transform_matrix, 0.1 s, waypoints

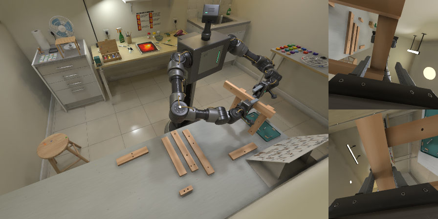R 544 -5 316, 1 100 -6, -1 -6 -100, 47. L 493 40 328, 0 -100 0, 1 0 100, 70. Base. Camera 799 -828 975, -58 36 -73, 55 84 -2
right matrix: 1.000 -0.014 0.011 0.544 -0.011 -0.063 0.998 -0.005 -0.013 -0.998 -0.063 0.316; gripper: 0.047
left matrix: 1.000 0.015 0.004 0.493 0.004 -0.002 -1.000 0.040 -0.015 1.000 -0.002 0.328; gripper: 0.070
base: 0.000 0.000 0.000

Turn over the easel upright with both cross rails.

right matrix: 1.000 -0.020 0.023 0.543 -0.027 -0.199 0.980 0.003 -0.015 -0.980 -0.199 0.284; gripper: 0.037
left matrix: 0.994 -0.105 -0.023 0.483 -0.028 -0.046 -0.999 0.057 0.104 0.993 -0.049 0.361
